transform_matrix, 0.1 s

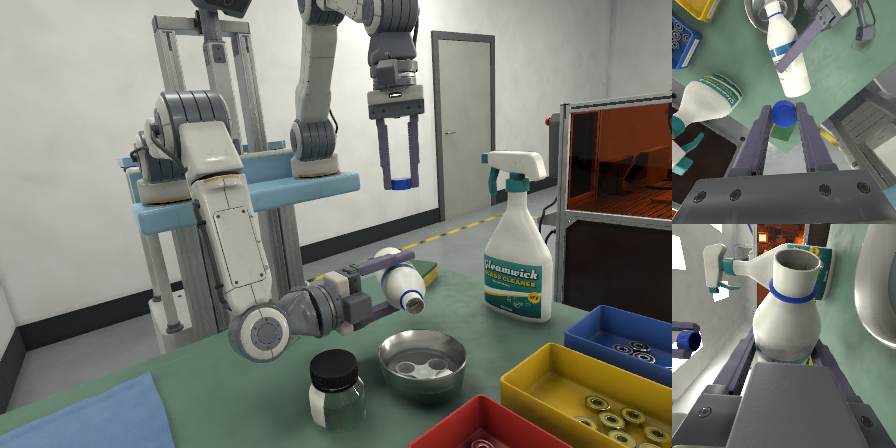R 757 48 96, 4 100 0, 0 0 -100, 59. L 725 78 241, 0 0 -100, -69 -72 0, 30. Camera 1153 -321 321, -82 52 -23, 55 83 -11
right matrix: 0.999 0.000 0.037 0.757 -0.037 -0.002 0.999 0.048 0.000 -1.000 -0.002 0.096; gripper: 0.059
left matrix: 0.725 -0.689 0.005 0.725 -0.689 -0.725 -0.002 0.078 0.005 -0.002 -1.000 0.241; gripper: 0.030

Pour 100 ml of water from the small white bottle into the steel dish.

right matrix: 0.990 -0.138 0.041 0.759 -0.031 0.079 0.996 0.046 -0.141 -0.987 0.074 0.110; gripper: 0.049
left matrix: 0.725 -0.689 0.005 0.725 -0.689 -0.725 -0.002 0.078 0.005 -0.002 -1.000 0.242; gripper: 0.000
